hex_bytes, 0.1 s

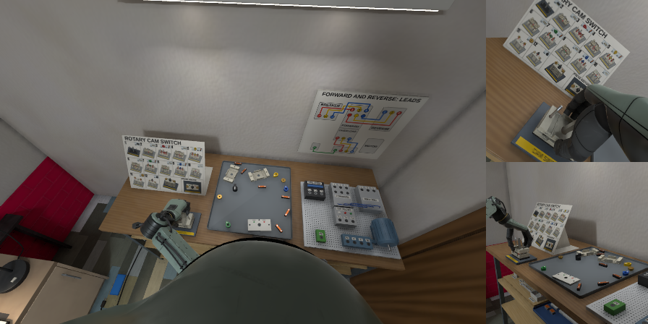R -302 896 364, 0 100 -1, 12 1 99, 51, tips 19 22 149, 27 92 150, 5 92 150, -16 85 145. Base. Camera 953, 0 79 61, 100 0 0

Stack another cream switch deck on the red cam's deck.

80280181D800800800AEE800800800800800800800800800800800800800800800
